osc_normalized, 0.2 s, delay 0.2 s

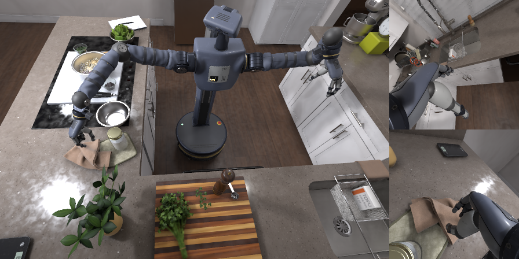R 506 -709 102, 16 25 -96, 65 -75 -8, 18, tips 15 24 124, 15 70 125, 6 43 74, -10 40 66, -21 39 60. L 379 440 345, 0 0 -100, -91 -42 0, 96, tips 15 12 123, 21 -106 124, 4 -106 125, -13 -107 122, -28 -104 102. Camera 984 -280 965, -52 11 -85, 9 99 7

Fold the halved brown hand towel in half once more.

[-0.070, -0.009, -0.031, 0.006, 0.042, -0.017, 0.63, 0.000, 0.000, 0.000, 0.000, 0.000, 0.000, 0.000, 0.000, 0.000, 0.000, 0.000, 0.000, 0.000, 0.000, 0.000, 0.000, 0.000, 0.000, 0.000, 0.000, 0.000, -1.00, 0.000, 0.000, 0.000, 0.000, 0.000, 0.000, 0.000, 0.000, 0.000, 0.000, 0.000, 0.000, 0.000, 0.000, 0.000]
